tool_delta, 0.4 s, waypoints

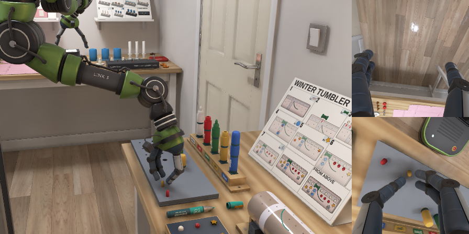R -21 489 901, -9 99 7, -77 -11 63, 16, tips 0 -17 146, 12 16 147, -12 16 146. L -518 281 1857, 0 100 0, -93 0 -36, 126, tips 0 75 145, 12 -74 147, -12 -74 147. Base. Camera 519, 1 33 94, 100 -2 0

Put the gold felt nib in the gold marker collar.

R499499503500500500499t500501499i500500500m500500500 L500500500 B500500500
